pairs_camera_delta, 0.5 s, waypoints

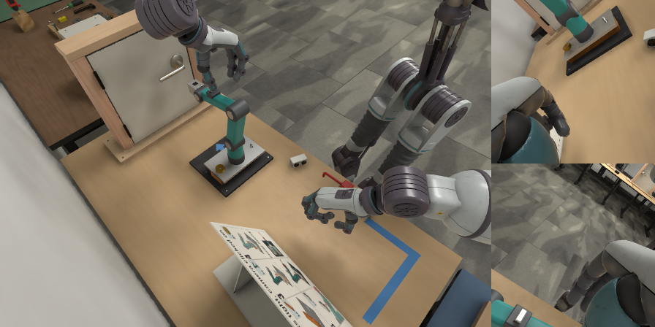R -59 -221 754, 6 60 80, 72 -58 38, 46, tips 21 25 153, 29 91 155, 6 91 155. L 215 162 793, -7 71 70, 89 36 -28, 28, tips 24 -24 133, 25 -92 135, 9 -55 92. Base. Camera 1577, -6 -60 -80

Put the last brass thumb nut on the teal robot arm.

R: position x=+0 y=+0 z=+1 rotation rx=+0.1 ry=+0.0 rz=+0.0 grip=-1 thumb thumb_x=+0 thumb_y=+0 thumb_z=+0 index index_x=+0 index_y=+0 index_z=+0 middle middle_x=+0 middle_y=+0 middle_z=+0 | L: position x=+152 y=-28 z=+70 rotation rx=-9.0 ry=-13.8 rz=-14.8 grip=+1 index index_x=+0 index_y=+0 index_z=+0 middle middle_x=+0 middle_y=+0 middle_z=+0 | base forward=+0 left=+0 turn_left=+0.0
